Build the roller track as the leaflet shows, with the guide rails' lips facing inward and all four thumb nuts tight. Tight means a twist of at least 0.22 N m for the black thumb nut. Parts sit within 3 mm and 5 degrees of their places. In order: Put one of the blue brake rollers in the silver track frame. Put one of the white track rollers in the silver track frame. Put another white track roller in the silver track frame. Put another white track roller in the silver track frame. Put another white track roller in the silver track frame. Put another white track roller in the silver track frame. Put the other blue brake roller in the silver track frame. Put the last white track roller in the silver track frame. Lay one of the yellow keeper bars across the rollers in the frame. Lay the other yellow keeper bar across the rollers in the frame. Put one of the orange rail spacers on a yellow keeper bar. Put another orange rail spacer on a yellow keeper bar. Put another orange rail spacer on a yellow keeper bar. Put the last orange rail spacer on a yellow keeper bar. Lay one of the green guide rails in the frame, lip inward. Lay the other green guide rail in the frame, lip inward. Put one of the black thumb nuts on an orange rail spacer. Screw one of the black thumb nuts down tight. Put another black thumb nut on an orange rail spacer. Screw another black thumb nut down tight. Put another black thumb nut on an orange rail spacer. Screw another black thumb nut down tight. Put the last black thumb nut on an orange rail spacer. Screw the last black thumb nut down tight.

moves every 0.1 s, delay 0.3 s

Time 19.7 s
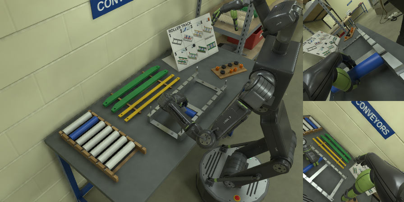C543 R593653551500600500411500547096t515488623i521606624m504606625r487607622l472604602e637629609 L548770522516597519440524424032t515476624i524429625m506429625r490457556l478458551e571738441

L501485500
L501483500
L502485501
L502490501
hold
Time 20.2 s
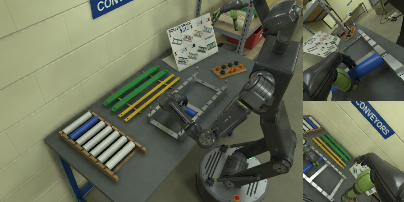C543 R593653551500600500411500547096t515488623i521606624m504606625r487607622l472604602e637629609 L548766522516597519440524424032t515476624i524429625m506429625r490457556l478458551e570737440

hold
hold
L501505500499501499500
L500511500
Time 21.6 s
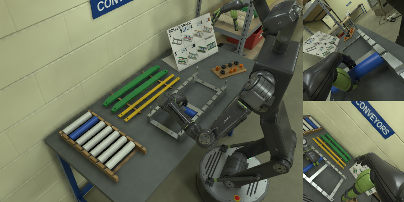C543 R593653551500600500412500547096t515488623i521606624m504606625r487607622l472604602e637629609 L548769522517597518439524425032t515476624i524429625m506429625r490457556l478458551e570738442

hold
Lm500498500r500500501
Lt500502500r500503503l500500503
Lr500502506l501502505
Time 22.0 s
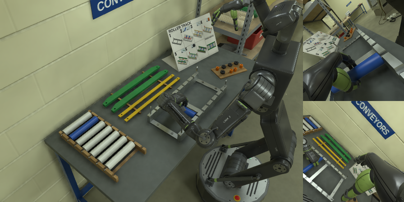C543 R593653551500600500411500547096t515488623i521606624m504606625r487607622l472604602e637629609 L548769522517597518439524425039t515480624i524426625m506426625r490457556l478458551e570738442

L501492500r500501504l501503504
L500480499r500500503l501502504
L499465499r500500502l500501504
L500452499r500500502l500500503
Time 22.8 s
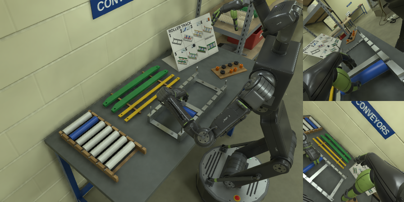C543 R593653551500600500411500547096t515488623i521606624m504606625r487607622l472604602e637629609 L547753521516597518439524424042t515482624i524424625m506425625r490460563l478461559e566732439

L500493464501476499500e532477446
L500495466501477500500e535474451
L501496468501479500500e537487464
L501498469501481500500e540503476
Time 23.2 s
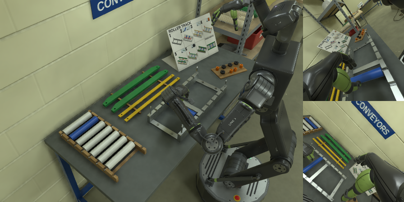C543 R593653550500600500411500546096t515488623i521606624m504606625r487607622l472604602e637629609 L547742504510596524468526409042t515482624i524424625m506425625r490460566l478461559e577724417

L501500469501482500500e541511484
L500499466501480500500e545516489
L500500456501474500500
L500501446501468500500
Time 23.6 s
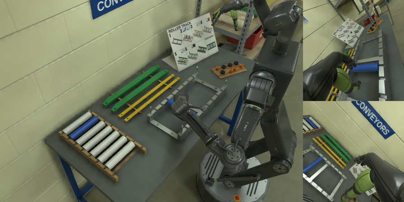C543 R593653551500600500411500547096t515488623i521606624m504606625r487607622l472604602e637630609 L546741492503596528493528404042t515482624i524424625m506425625r490460566l478461559e594722405

L500501440501465500500
L500500437500463500500
L499500437500463501500
L498501438501463501500
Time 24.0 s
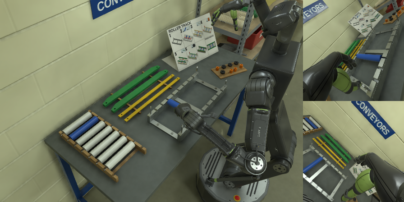C543 R593653551500600500411500547096t515488623i521606624m504606625r487607622l472604602e637630609 L546742472491595529532531411042t515482624i524424625m506425625r490460566l478461559e621732405

L498502439501463501500
L499504440500461501500
L499510445500460502500
L500518453500462502500
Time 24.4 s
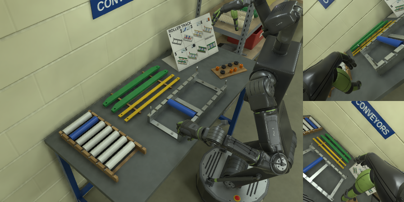C543 R594653551500600500411500547096t515488623i521606624m504606625r487607622l472604602e637630609 L545741444475594522574533441042t515482624i524424625m506425625r490460566l478461559e641737412

L500529462500473501500
L499539471500487501500
L499541483500495500500
L500535493
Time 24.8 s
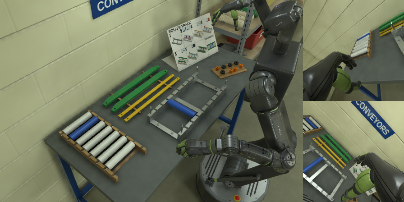C543 R594653551500600500411500547096t515488623i521606624m504606625r487607622l472604602e636630609 L545749419465593504593536491042t515482624i524424625m506425625r490460566l478461559e651743423

L500520500
L501507502
hold
hold
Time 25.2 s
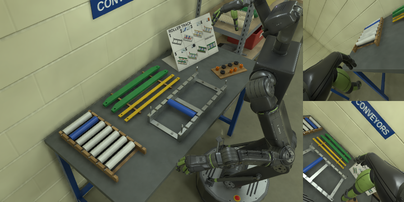C543 R593653550500600500411500547096t515488623i521606624m504606625r487607622l472604602e636630609 L544762414464593503593536496042t515482624i524424625m506425625r490460566l478461559e653746428

hold
hold
hold
L499499501
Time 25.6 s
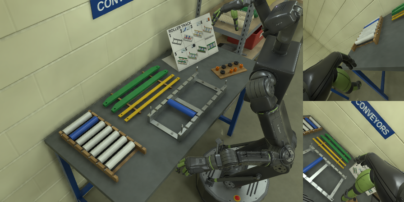C543 R593653551500600500411500547096t515488623i521606624m504606625r487607622l472604602e636630609 L544763414464593503593536495042t515482624i524424625m506425625r490460566l478461559e654747429

hold
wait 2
B500502497
B498509489
B497518477
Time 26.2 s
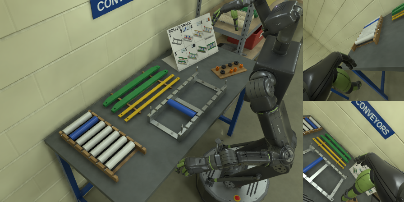C543 R594653551500600500411500547096t515488623i521606624m504606625r487607622l472604602e636630609 L544763414464593503593536495042t515482624i524424625m506425625r490460566l478461559e653747429

B496528464
L499502496500500500500 B495537454
B493544445
B493550437
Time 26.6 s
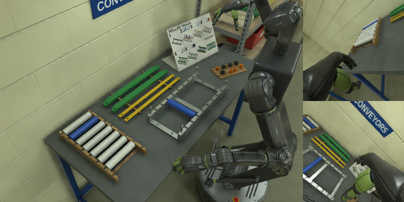C543 R594653548500600499416500554096t515488623i521606624m504606625r487607622l472604602e640630603 L534763416464593505593536488042t515482624i524424625m506425625r490460566l478461559e645747422

B493554431
B493556429
B493557427
B494556429
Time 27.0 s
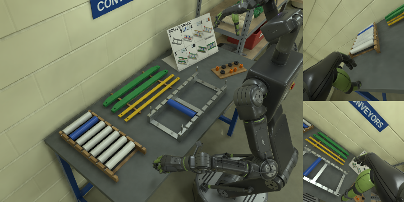C543 R593653538500600500427500569096t515488623i521606624m504606625r487607622l472604602e649630585 L509763420466593512588536470042t515482624i524424625m506425625r490460566l478461559e621747406

B494554432
B494550438
B494544444
B495536453
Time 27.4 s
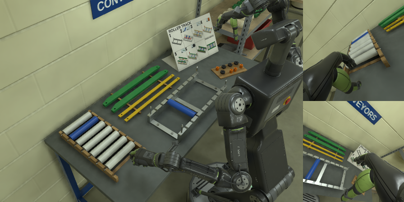C543 R590653529500600500441500581096t515488623i521606624m504606625r487607622l472604602e655630563 L485763429469593518581536454042t515482624i524424625m506425625r490460566l478461559e590747394

B496527465
B497519476
B498509488
hold
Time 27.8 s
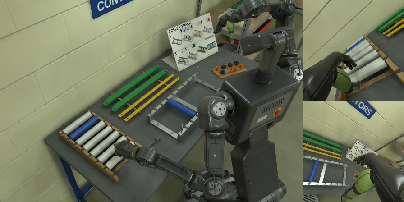C543 R587653524500600500454500589096t515488623i521606624m504606625r487607622l472604602e657630548 L469763440472593522574536443042t515482624i524424625m506425625r490460566l478461559e567747390

hold
hold
hold
hold
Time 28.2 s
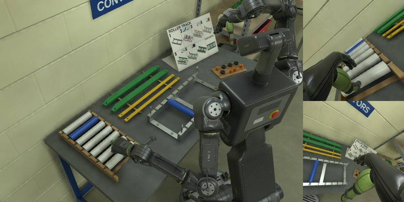C543 R588653524500600500456500590096t515488623i521606624m504606625r487607622l472604602e657630546 L467763442472593523573536441042t515482624i524424625m506425625r490460566l478461559e564747390

hold
hold
hold
hold
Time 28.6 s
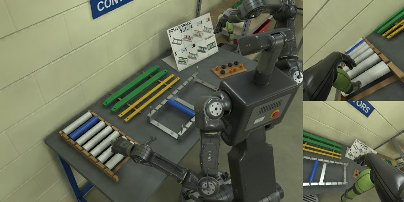C543 R587653523500600500456500590096t515488623i521606624m504606625r487607622l472604602e656630545 L467764442473593523573536441042t515482624i524424625m506425625r490460566l478461559e564747390

L502509501
L501518501500499500500
L500521502
L499517502
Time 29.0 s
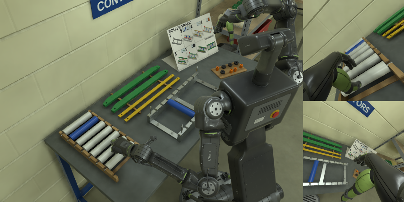C543 R587653524500600500456500590096t515488623i521606624m504606625r487607622l472604602e656630545 L467766442473593523573536442042t515482624i524424625m506425625r490460566l478461559e564747390

L499515503
L499513503
L499508502
hold
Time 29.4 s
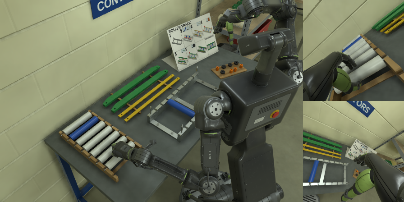C543 R587653524500600500456500590096t515488623i521606624m504606625r487607622l472604602e656630545 L466774443472593523573536442042t515482624i524424625m506425625r490460566l478461559e566749392

hold
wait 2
Lt500495500i500505500m500505500
hold
Li500505500m500505500
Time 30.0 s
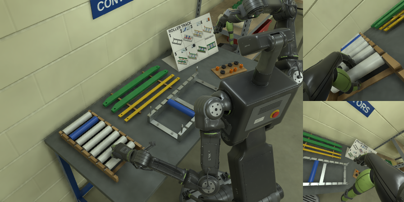C543 R587653524500600500456500590096t515488623i521606624m504606625r487607622l472604602e656630545 L466776443472593523573536442042t515482624i524425625m506425625r490460566l478461559e566749393

Lt500501500m500499500
Lt500494499i500504499m500503499r500500499
Lt501486497i499507498m500507498r500500497l501500498
Lt501480495i499509498m499510497
Lm499508497r500500497l501499497
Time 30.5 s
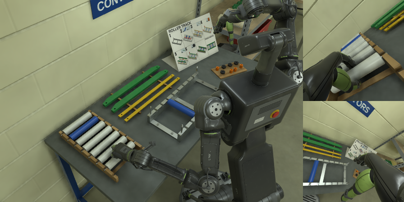C543 R587653524500600500456500590096t515488623i521606624m504606625r487607622l472604602e656630545 L466775443472593523573536442034t515478624i524430625m507429625r490460566l478461559e566749393

Lt502480495i499510498m499509497r500500497
Ll501499498
L501496500r500500497l500500498
L501486500
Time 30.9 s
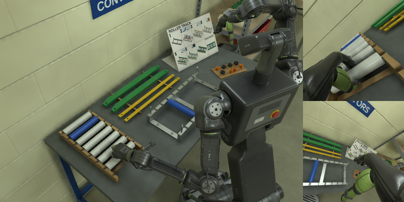C543 R587653524500600500456500590096t515488623i521606624m504606625r487607622l472604602e656630545 L466776443472593523573536442032t515477624i524430625m506430625r490460562l479460556e566749393

L501473500r500499497l500500498
L501459500
L502448501r500499498l500499498
L508444507e482491491
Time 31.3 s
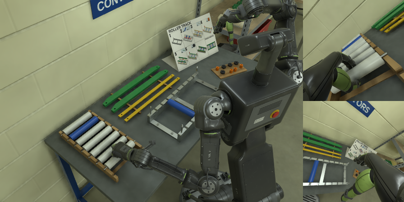C543 R587653524500600500456500590096t515488623i521606624m504606625r487607622l472604602e656630545 L466770443472593523573536442032t515477624i523430625m506430625r490460559l479460554e565748392

L516448514500503500500e483492493
L527461524500515500500t501480495r500499499l500499499
L537474533500527500500
L542486538500531500500
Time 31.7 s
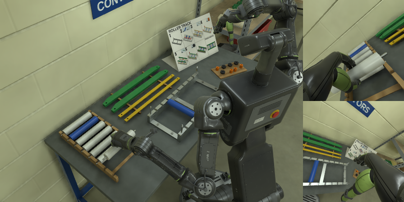C543 R587653524500600500456500590096t515488623i521606624m504606625r487607622l472604602e656630545 L470746447473593524571536439032t515477624i523430625m506430625r490459557l478459552e558745387

L543495538500530500500m500508498r500499499
L543499538500528500500
L544499540501527500500
L544499540501527499500
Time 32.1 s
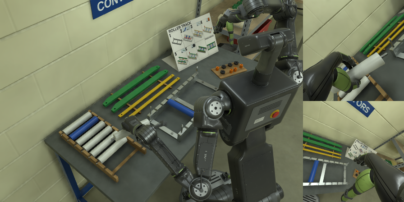C543 R587653524500600500456500590096t515488623i521606624m504606625r487607622l472604602e656630545 L488741463485594532538535415032t515477624i523430625m506430625r490458556l478458551e553739383

L544499540500528499500
L543499540501527500500
L543499540501527500500
L543499540501528500500
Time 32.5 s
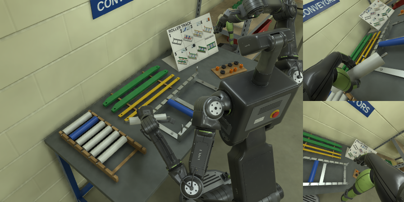C543 R587653524500600500456500590096t515488623i521606624m504606625r487607622l472604602e656630545 L505742479498594535506535407032t515477624i524430625m506430625r490457556l478458551e543738384

L542500540501528500500e451495532
L541507540501529499500e452495539
L540515538500530499500e457496545
L532526530500522500500e477505536
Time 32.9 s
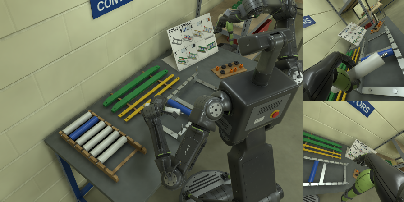C543 R587653524500600500456500590096t515488623i521606624m504606625r487607622l472604602e656630545 L526742498514593533463536414032t515477624i524430625m506430625r490457556l478458551e524736394

L525536522501511500500e499515522
L516538513e512517508
L508532505
L503520501
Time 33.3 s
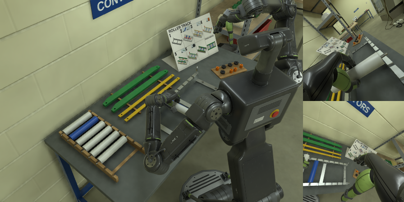C543 R587654524500600500456500590096t515488623i521606624m504606625r487607622l472604602e656630545 L538756510523594527442535427032t515477624i524430625m506430625r490457556l478458551e512737409

hold
hold
hold
hold
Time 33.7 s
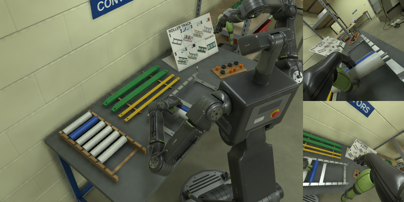C543 R587653524500600500456500590096t515488623i521606624m504606625r487607622l472604602e656629545 L539763511523593528442536427032t515477624i524430625m506430625r490457556l478458551e516741409

hold
L502498499
hold
hold
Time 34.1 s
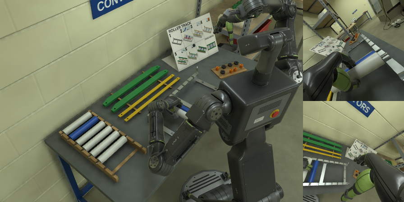C543 R587653524500600500456500590096t515488623i521606624m504606625r487607622l472604602e656629545 L539763511523593528442536427032t515477624i524430625m506430625r490457556l478458551e516741409

L502506500501500501500
L503514501501499501500
L502516500
L501513499
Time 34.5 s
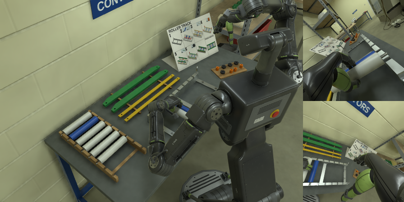C543 R587653524500600500456500590096t515488623i521606624m504606625r487607622l472604602e656629545 L539764511522593528442536427032t515477624i524430625m506430625r490457556l478458551e517741408

L501507500
hold
Lt503481495m500509497
hold
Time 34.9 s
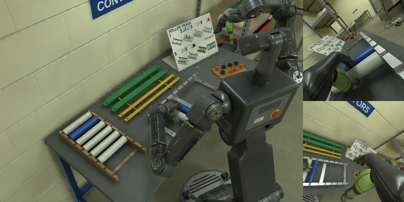C543 R587653524500600500456500590096t515488623i521606624m504606625r487607622l472604602e656629545 L539770511522593529442536427032t515477624i524430625m506430625r490457556l478458551e519743408

Lt502485497i499507499m500507498
Lt500495499i500502499m500502499
Lt499501500i500499500m500499500
Lt499503500i500497500m500497500
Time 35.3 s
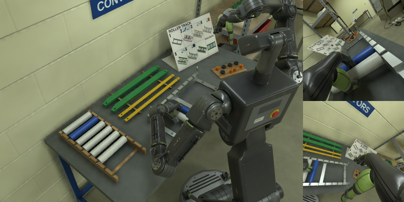C543 R587653524500600500456500590096t515488623i521606624m504606625r487607622l472604602e656629545 L539770511522593529442536427032t515477624i524430625m506430625r490457556l478458551e519743408

Lt500504500i500496500m500495500
hold
Lt500501500i500497500r500500501l500500501
Lr500500503l501502503
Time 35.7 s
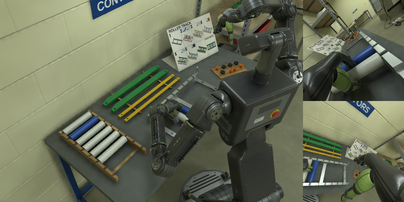C543 R587653524500600500456500590096t515488623i521606624m504606625r487607622l472604602e656629545 L539770511522593529442536427039t515481624i524427625m506427625r490457556l478458551e519743408

L501498499r500501503l500501503
L500488498r500502506l501502505
L499476496r500501504l500501503
L494466494r500500504l500500503
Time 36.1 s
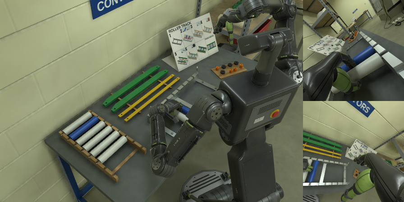C543 R587653524500600500456500590096t515488623i521606624m504606625r487607622l472604602e656629545 L539770511522593529442536427042t515482624i524425625m506424625r490458559l478460554e519743408

L488462489500497500500r500500502l500500502
L474469479500486500500r500500502e505486473
L463481470500476500500r500500502l501500501e527492458
L457490465500472500500l501500501e539497458
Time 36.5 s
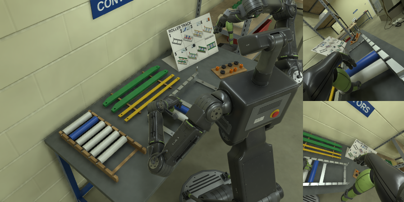C543 R587654524500600500456500590096t515488623i521606624m504606625r487607622l472604602e656629545 L534755507520593530446536424042t515482624i524424625m506424625r490459564l478460558e515737406

L454493464500472500500r500501501e541499465
L453496465499473500500e538501474
L453497466499473500500
L452498466499473500500
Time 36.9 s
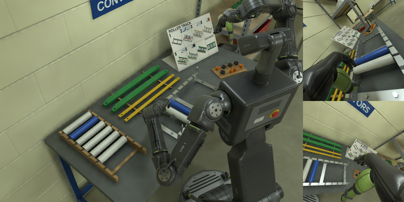C543 R587653523500600500456500590096t515488623i521606624m504606625r487607622l472604602e656630545 L518751495509593536475537410042t515482624i524424625m506424625r490459566l479461559e529735389

L453499466499473500500
L453499465499473500500
L453498465500473500500
L453498466500473500500
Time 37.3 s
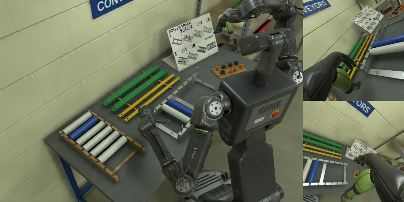C543 R587653524500600500456500590096t515488623i521606624m504606625r487607622l472604602e656630545 L497750480496593536512536408042t515482624i524424625m506424625r490460566l479461559e542736383

L454500467499473500500
L454503467499472501500
L455507468500471501500
L461517472500476500500
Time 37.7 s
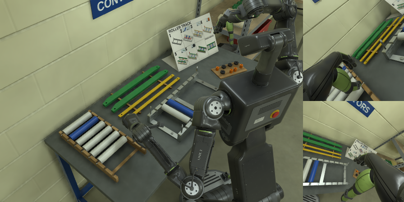C543 R587653524500600500456500590096t515488623i521606624m504606625r487607622l472604602e656630545 L474749462481593530551536422042t515482624i524424625m506424625r490460566l479461559e548737382

L468527477500483500500
L481531486499491501500
L492529494499496501500
L498518498
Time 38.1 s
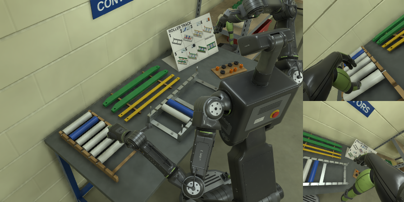C543 R587653524500600500456500590096t515488623i521606624m504606625r487607622l472604602e656630545 L459756452473593524571536440042t515482624i524424625m506424625r490460566l479461559e549742387

L501506500
hold
hold
hold
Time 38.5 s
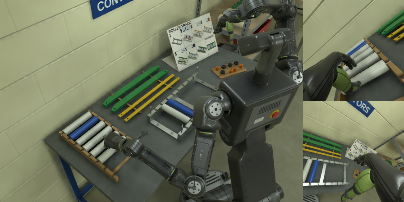C543 R587653524500600500456500590096t515488623i521606624m504606625r487607622l472604602e656630545 L457764450472593523573536442042t515482624i524424625m506424625r490460566l479461559e551744388

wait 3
L500499501
hold
hold
L501499500
L501503501
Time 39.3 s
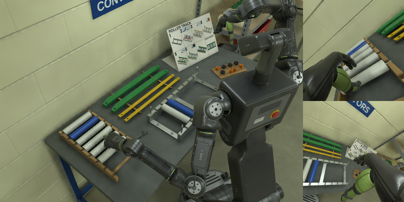C543 R587653524500600500456500590096t515488623i521606624m504606625r487607622l472604602e656630545 L457764450472593523573536442042t515482624i524424625m506424625r490460566l479461559e551745389

L500511502500501500500
L498517503
L497517503
L498516503
L499514502
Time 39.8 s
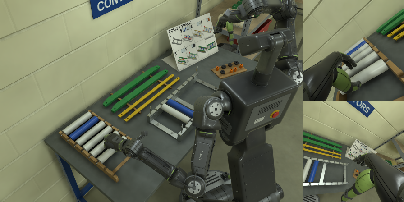C543 R587653524500600500456500590096t515488623i521606624m504606625r487607622l472604602e656630545 L456768451472593523573536441042t515482624i524424625m506424625r490460566l479461559e551745389

L500510501
L500504501
hold
hold
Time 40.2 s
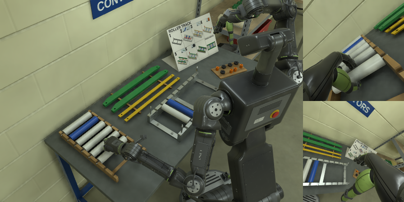C543 R587653524500600500456500590096t515488623i521606624m504606625r487607622l472604602e656630545 L455775452472593523573536441042t515482624i524424625m506424625r490460566l479461559e551747391

hold
Lt500495500i500505500m500505500
hold
Li500505500m500505500
Lt500501500i500501500m500501500
